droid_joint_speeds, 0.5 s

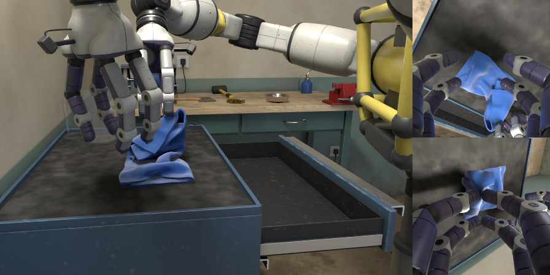R joints 102 23 -88 85 127 -72 -48, 674 63 1082, -19 57 -80, -25 76 60, 2, tips 30 -14 234, 29 13 234, -29 11 232, -29 -10 232. L joints 123 37 -112 92 -58 86 17, 694 264 1075, -6 -11 -99, 84 -54 0, 85, tips 30 55 235, 29 -55 235, -29 -55 235, -29 55 235. Torso joints 566. Camera 404 945 1242, 16 -96 -24, -99 -16 0

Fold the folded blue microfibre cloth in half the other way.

[-0.09, 0.10, 0.04, 0.02, 0.03, 0.02, -0.10, 1.00, 0.000, 0.000, 0.000, 0.000, 0.000, 0.000, 0.000, 0.000, 0.000, 0.000, 0.000, 0.000, 0.07, 0.20, -0.06, 0.29, 0.05, -0.29, 0.85, 0.58, 0.000, 0.000, 0.000, 0.000, 0.000, 0.000, 0.000, 0.000, 0.000, 0.000, 0.000, 0.000, 0.000]
